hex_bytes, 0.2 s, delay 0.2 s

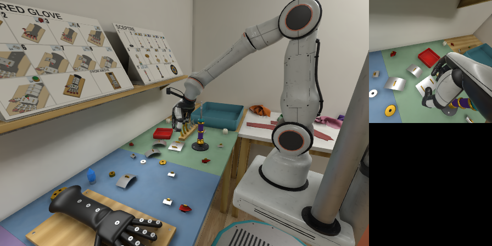R -53 390 857, -20 96 -20, -24 15 96, 27, tips 23 33 154, 23 101 157, 9 62 105, -14 57 94, -30 55 85. Base. Camera 1281, 0 37 93, 100 0 0

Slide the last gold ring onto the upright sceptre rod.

8506F78EE745853979CC9800800800800800800800800800800800800800800800800800800
